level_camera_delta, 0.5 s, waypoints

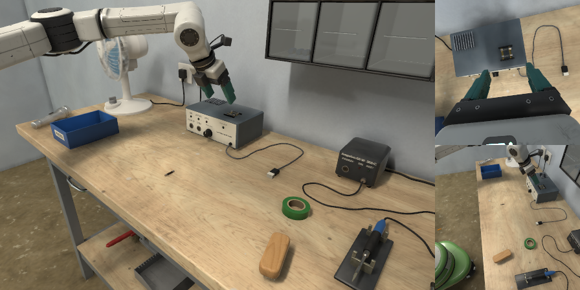R 9 251 832, 34 85 39, 75 0 -66, 76. Camera 1312, 0 45 89, 100 0 0

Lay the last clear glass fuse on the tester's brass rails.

R486490484499500501517
